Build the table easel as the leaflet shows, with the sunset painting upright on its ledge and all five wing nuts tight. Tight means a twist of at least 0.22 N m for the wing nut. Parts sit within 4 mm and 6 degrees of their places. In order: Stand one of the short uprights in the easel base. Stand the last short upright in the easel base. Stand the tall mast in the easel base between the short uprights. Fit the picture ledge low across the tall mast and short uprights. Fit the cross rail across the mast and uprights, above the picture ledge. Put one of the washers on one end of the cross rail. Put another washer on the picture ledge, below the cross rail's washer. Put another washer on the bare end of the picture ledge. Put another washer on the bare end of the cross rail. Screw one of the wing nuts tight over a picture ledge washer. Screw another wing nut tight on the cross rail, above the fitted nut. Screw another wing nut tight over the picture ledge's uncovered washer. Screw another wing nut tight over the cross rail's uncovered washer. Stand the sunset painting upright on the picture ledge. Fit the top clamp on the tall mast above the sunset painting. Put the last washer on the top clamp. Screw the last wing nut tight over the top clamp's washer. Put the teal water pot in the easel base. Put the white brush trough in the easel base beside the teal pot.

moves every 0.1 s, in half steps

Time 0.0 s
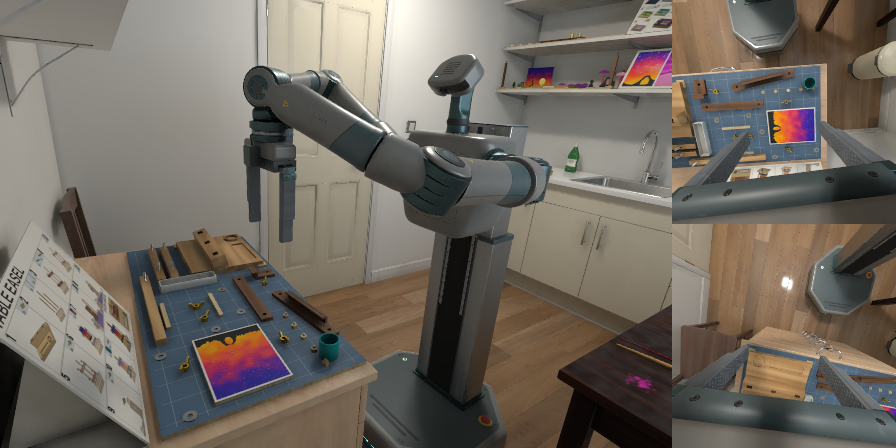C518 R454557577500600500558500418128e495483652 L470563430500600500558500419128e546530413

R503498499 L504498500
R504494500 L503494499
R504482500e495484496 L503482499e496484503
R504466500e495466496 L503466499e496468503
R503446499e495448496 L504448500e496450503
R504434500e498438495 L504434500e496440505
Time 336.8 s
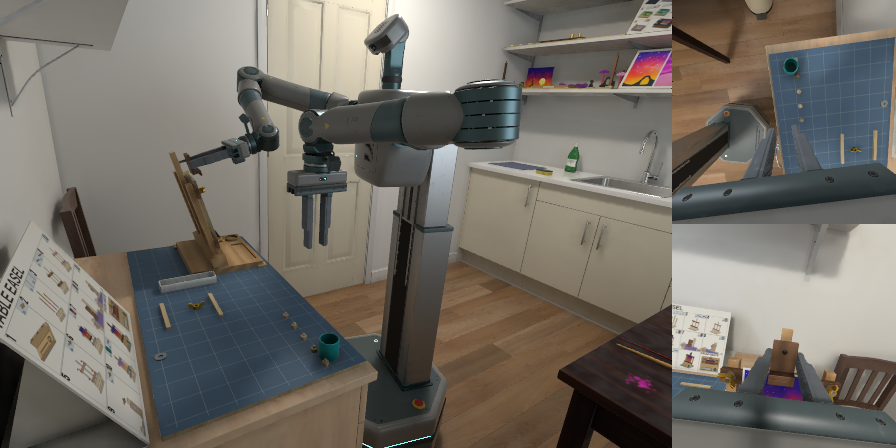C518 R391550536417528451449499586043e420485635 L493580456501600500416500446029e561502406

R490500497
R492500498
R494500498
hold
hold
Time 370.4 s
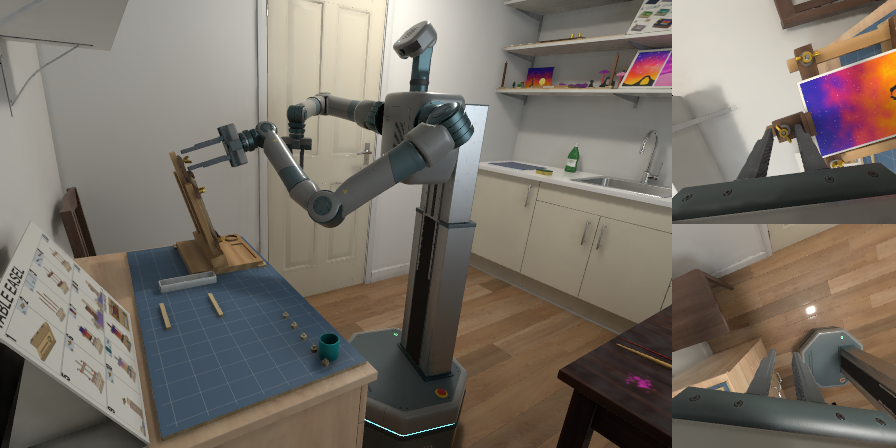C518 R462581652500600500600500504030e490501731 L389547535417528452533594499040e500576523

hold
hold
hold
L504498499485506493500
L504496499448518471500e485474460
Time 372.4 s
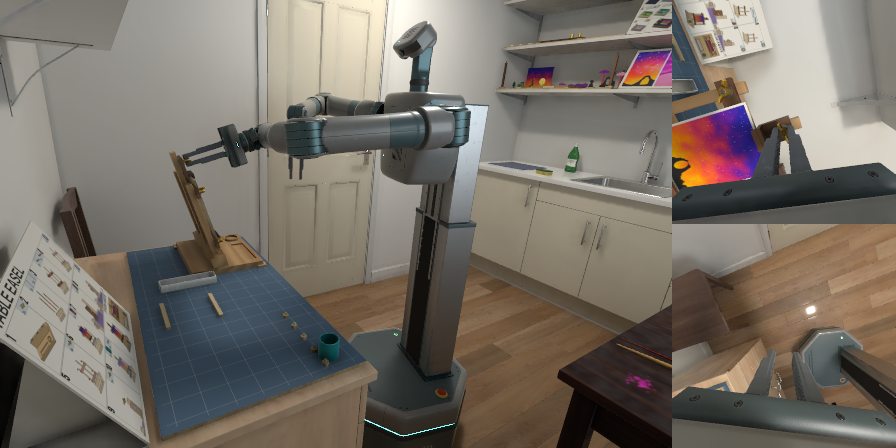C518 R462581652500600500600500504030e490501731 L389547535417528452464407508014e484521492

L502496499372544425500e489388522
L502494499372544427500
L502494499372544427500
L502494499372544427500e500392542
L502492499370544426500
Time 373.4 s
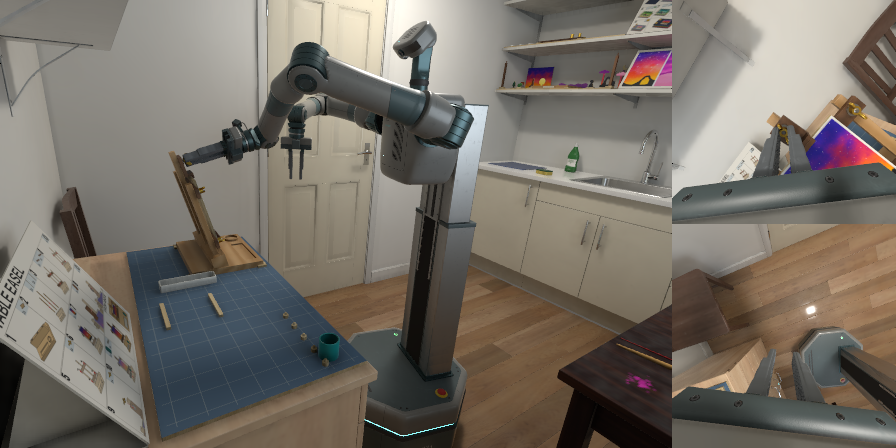C518 R462580652500600500600500504030e490501731 L389548535417528452487574566014e485480509

L502496499372544425500
L502496499386538434500
L503496497424526456500
hold
hold
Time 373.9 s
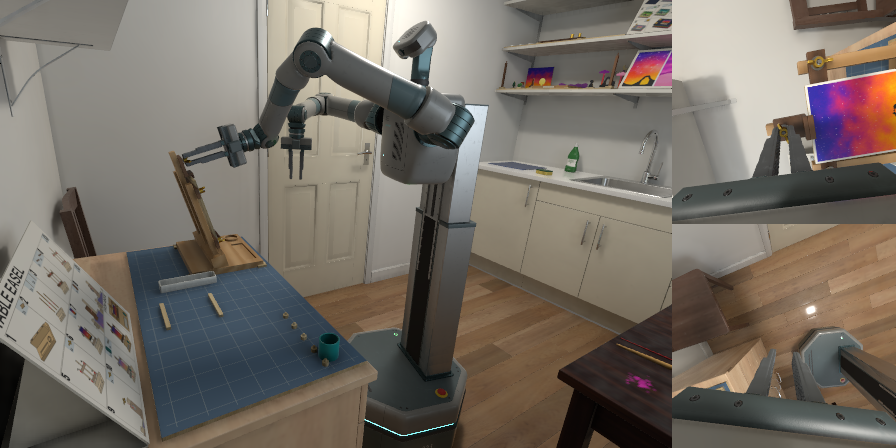C518 R462581652500600500600500504030e490501731 L389547535417528451526596511014e487469522

hold
L504498499
hold
hold
hold
L504498501
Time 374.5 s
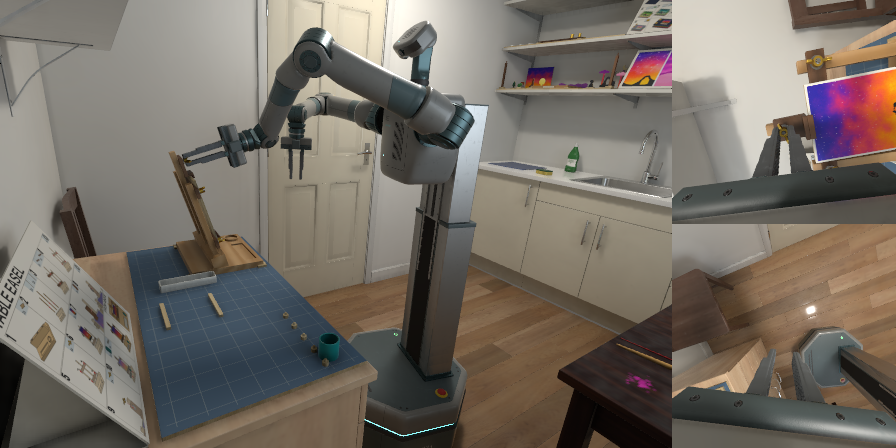C518 R462581652500600500600500504030e490501731 L389547535417528451526596511014e487469522

hold
hold
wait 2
L504498499500500500526
hold
hold
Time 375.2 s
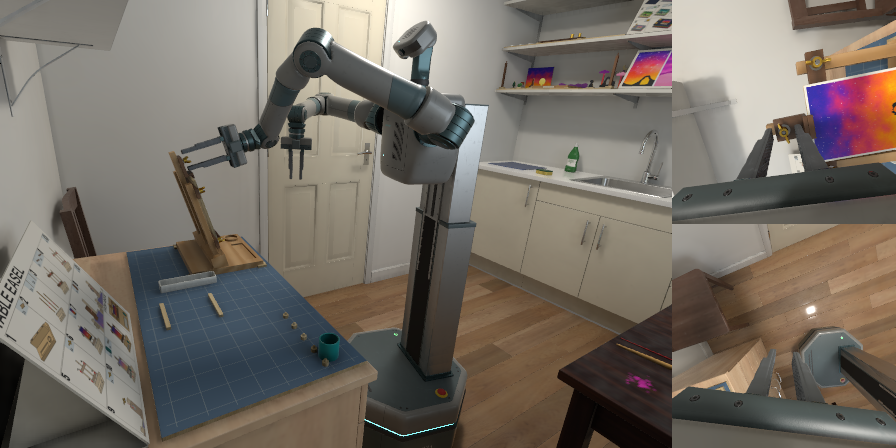C518 R462581652500600500600500504030e490501731 L389547535417528451526596510040e487469522

hold
L504498499514496509500e493520477
L508496502549484530500e484562424
L513496504587472550500e479590397
L522492505612462566500
L524488505624458574500
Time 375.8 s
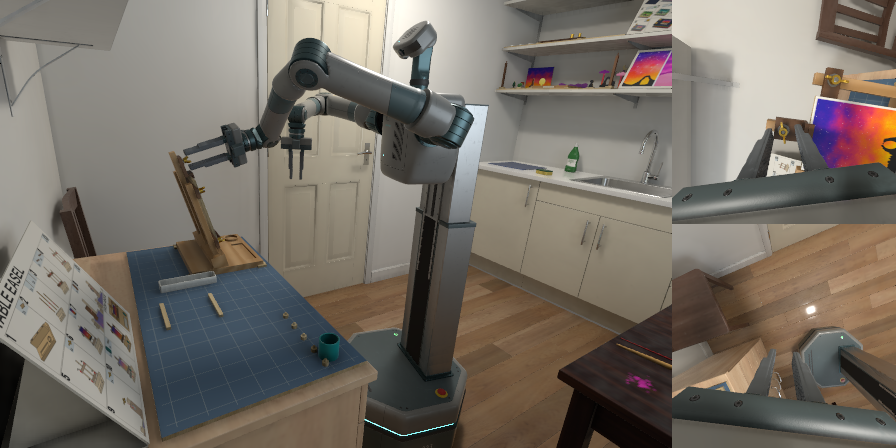C518 R462581652500600500600500504030e490501731 L391547536417529452503588547040e485479509

L522488509627456577500
L519490508627456577500
L511494504627456577500
L505496497627456577500
L503498497629456577500e497612468
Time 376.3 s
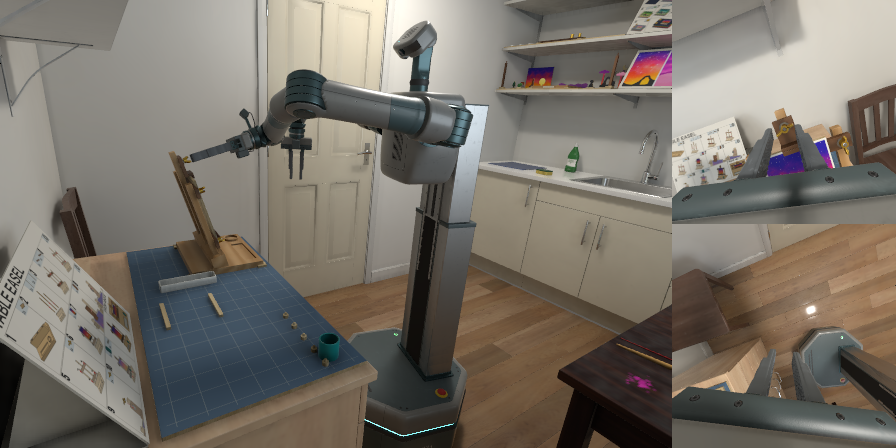C518 R462581652500600500600500504030e490501731 L394546538417529452452508587040e483498497

L503498497629456577500
L503498497629456577500
L502498499627456577500
L502498499627456577500e509618499
L503498497627456577500
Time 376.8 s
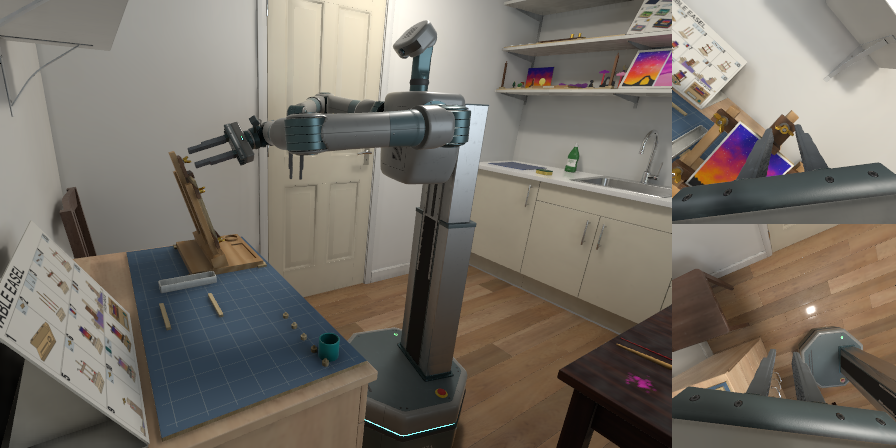C518 R462581652500600500600500504030e490501731 L394546538417529452452419534040e484522492

L503498497627456577500
L503498497627456577500e519618520
L502498499627456577500
L502498499627456577500e521610540
L504498499628456575500
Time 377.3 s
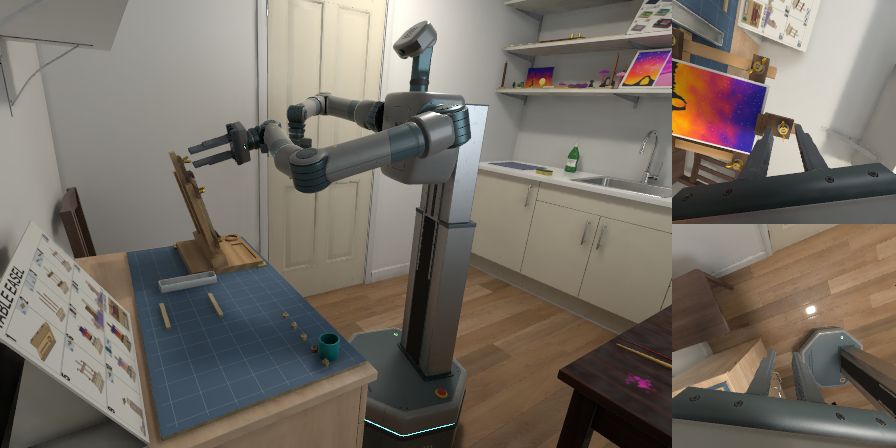C518 R462581652500600500600500504030e490501731 L393546537417528452504417444040e488545496

L504496499628456575500
L504498499627456577500e529600563
L502498499627456577500
L502498499627456577500
L501498498626456574500e533580583
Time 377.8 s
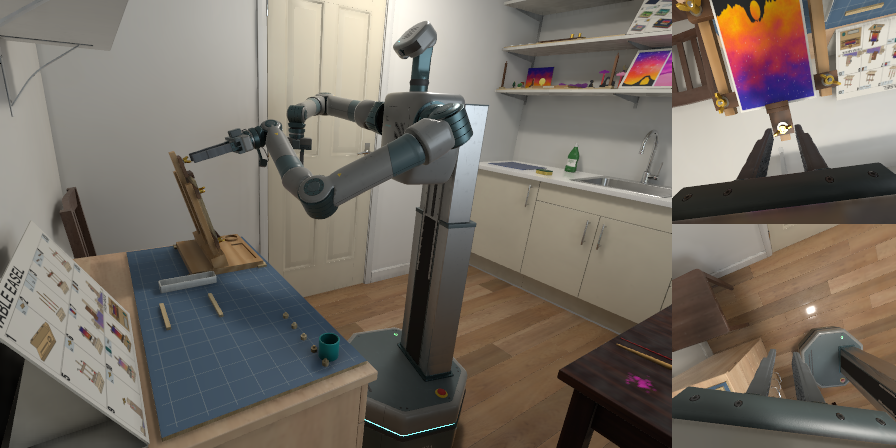C518 R462580652500600500600500504030e490501731 L393546537417529452551505414040e494565509

L497500495618458572500
L490502491613460568500e525550568
L483506486613460568500e526542566
L478506485615460569500e524536570
L483506486590470555500e519528560
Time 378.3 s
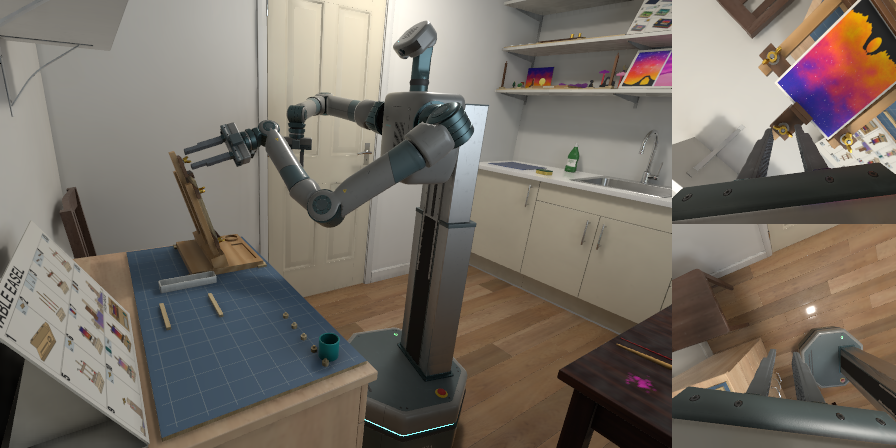C518 R462580652500600500600500504030e490501731 L391547536417529452546584471040e500577524

L492502493553482533500
L499498496521492515500
hold
hold
hold
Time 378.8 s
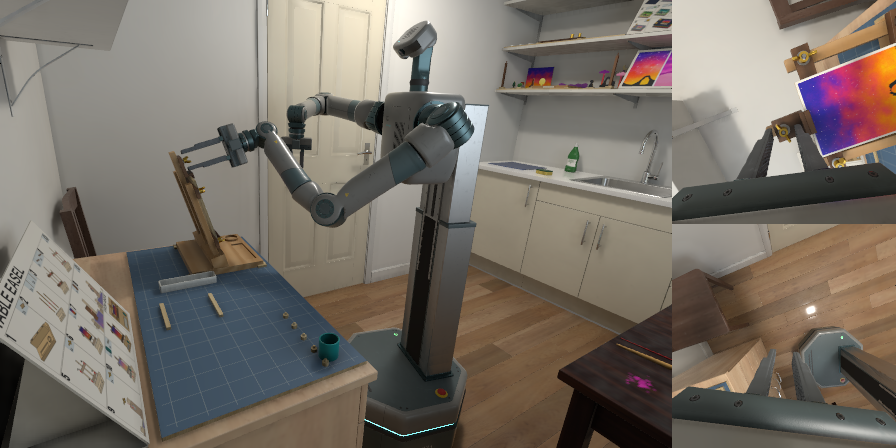C518 R462581652500600500600500504030e490501731 L389547535417528452535594495040e501579529

L502498499500500500460
hold
hold
L504498499
L504498499486506491500
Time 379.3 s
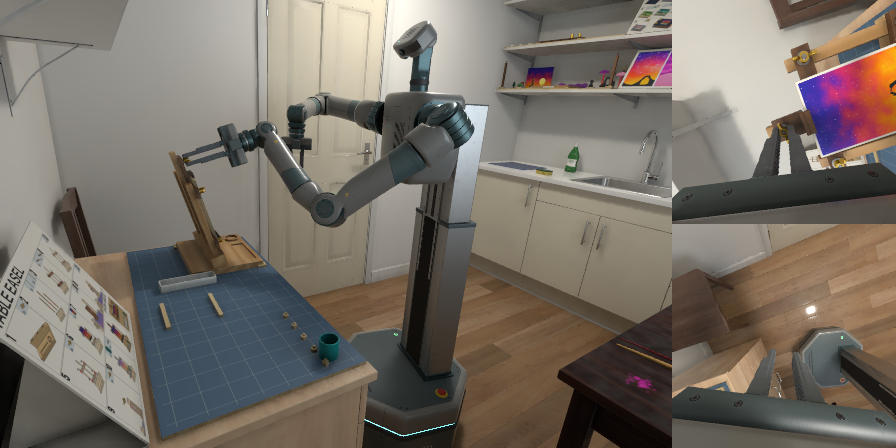C518 R462581652500600500600500504030e490501731 L389547535417528452535594495014e501579529

L504498499449518470500
L502498499411530448500e475462432
L502498499386538434500
L501500496378542429500e464434407
L503500497376542426500
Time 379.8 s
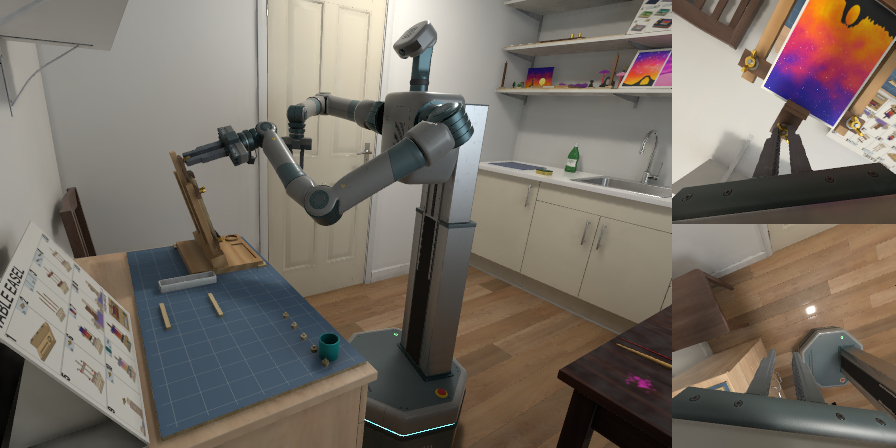C518 R462581652500600500600500504030e490501731 L389547535417528451555552435014e497572517

L503500497374542426500e467422417
L502502499374542426500
L503502497374542426500e469410430
L501502496374544426500
L501502496374542426500
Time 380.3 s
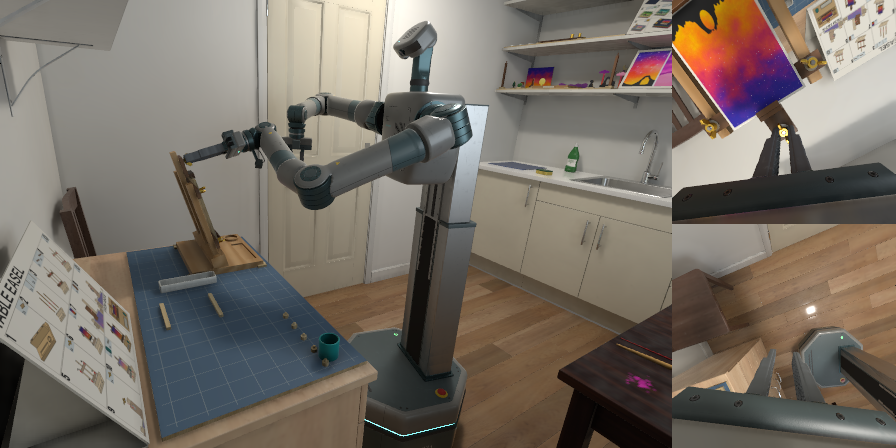C518 R462581652500600500600500504030e490501731 L389547535417527451533453418014e491555501

L502502499374542426500e474394454
L502500499374542426500
L503500497374542426500
L503500497376542426500
L502498499376542426500e482388490
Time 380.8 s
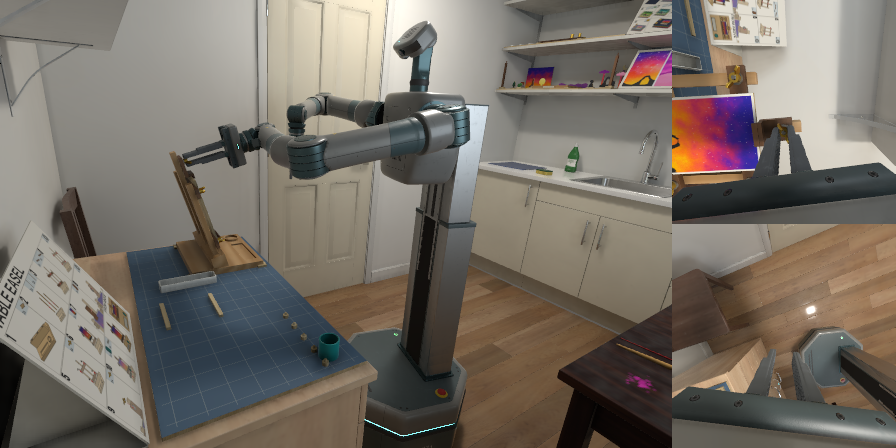C518 R462581652500600500600500504030e490501731 L389547535417528452475404487014e486534493

L502498499374542426500
L502496499374542426500
L502496499374544428500
L503494497376544428500
L503494497376544428500e494394525
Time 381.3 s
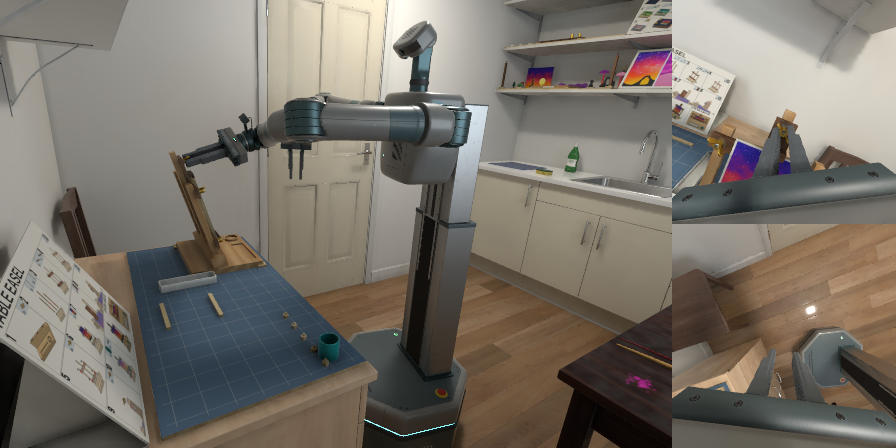C518 R462581652500600500600500504030e490501731 L389548535417529452444456570014e484511493

L503494497374544428500
L502492499374544428500
L502492499374544428500
L502492499376544428500e503404559
L502494499375544430500
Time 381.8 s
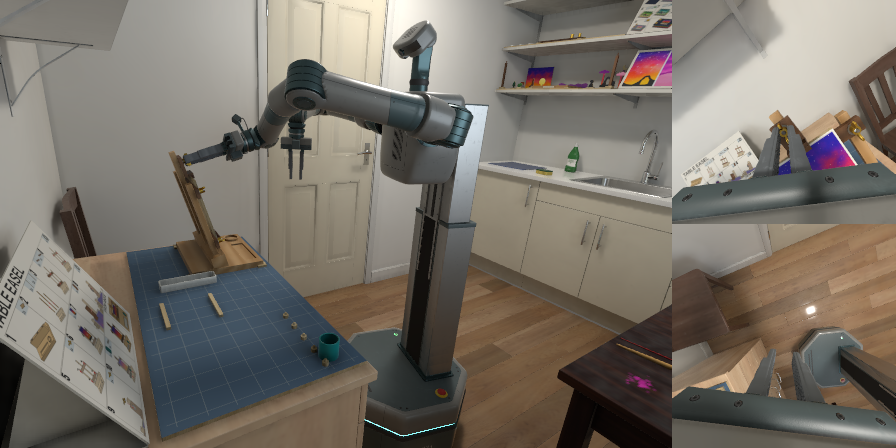C518 R462581652500600500600500504030e490501731 L389548535417529452472554580014e483490501

L502494499373544430500
L505494497374544428500
L503494497388538436500
L503496497425524458500
hold
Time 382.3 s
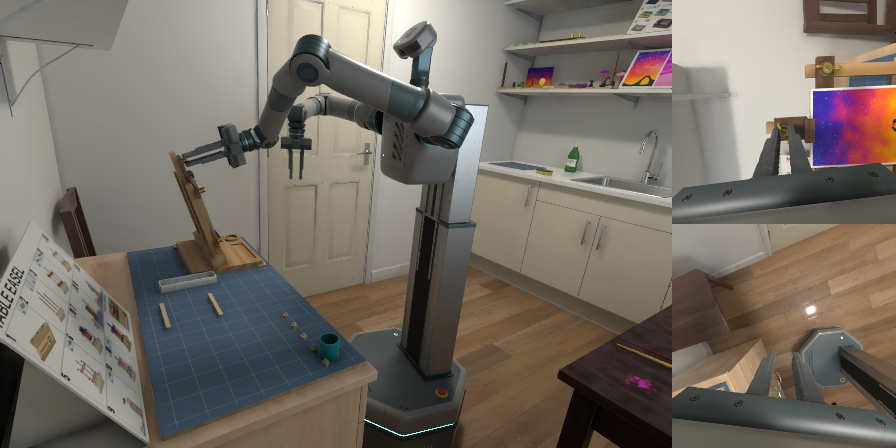C518 R462581652500600500600500504030e490501731 L389547535417528452521596521014e485475514

hold
hold
hold
hold
L504498499500500500500
L504498499500500500526
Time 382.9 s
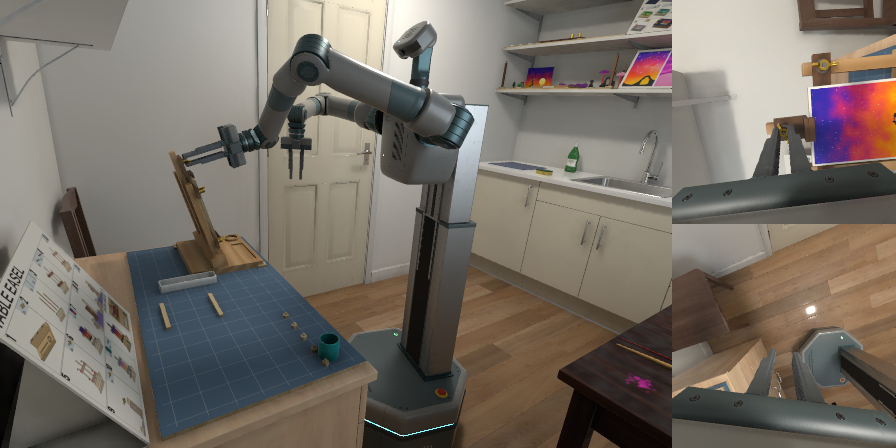C518 R462581652500600500600500504030e490501731 L389547535417528451522596518016e486474515

hold
hold
hold
L504496499514496509500
L510496503551484530500
L515494505590470553500
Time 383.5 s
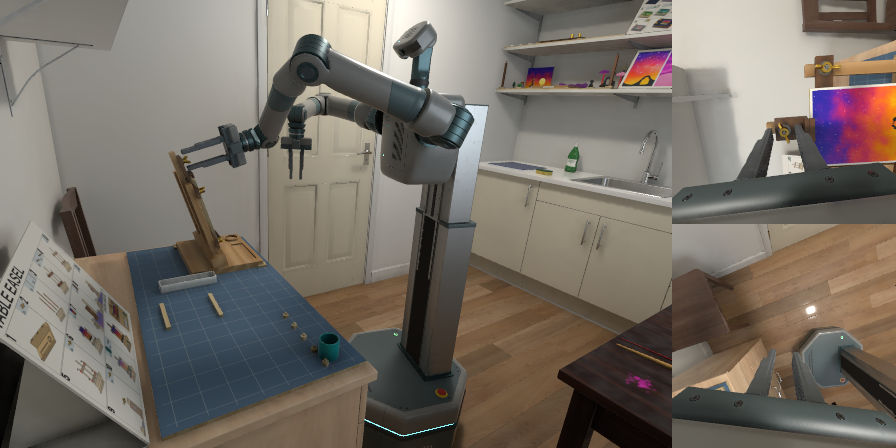C518 R462581652500600500600500504030e490501731 L389547535417528452517595526040e485475514

L522494509615462567500
L524490510626458574500e489576440
L520490508628456575500e490584445
L517492507628456575500e493588448
L510494503628456575500
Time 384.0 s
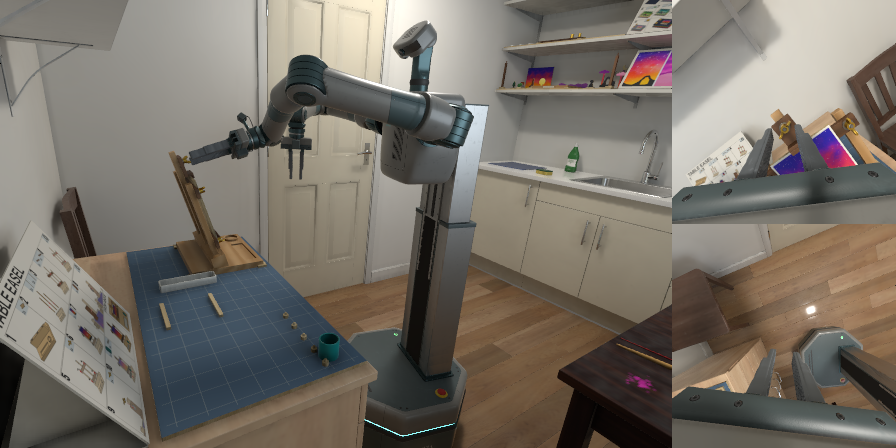C518 R462580652500600500600500504030e490501731 L393546537417529452464537585040e484490501

L507496498627456577500
L503498497627456577500
L503498497627456577500
L503498497625456576500
L502498499625456576500e507618490
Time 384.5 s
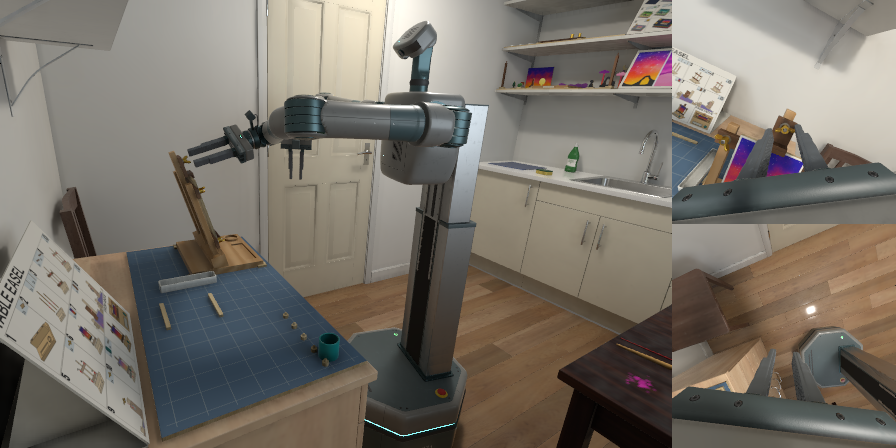C518 R462580652500600500600500504030e490501731 L393546537417529452445439557040e484512493

L502498499625456576500
L502498499627456577500e510612507
L502500499627456577500
L502498499627456577500
L502498499627456577500
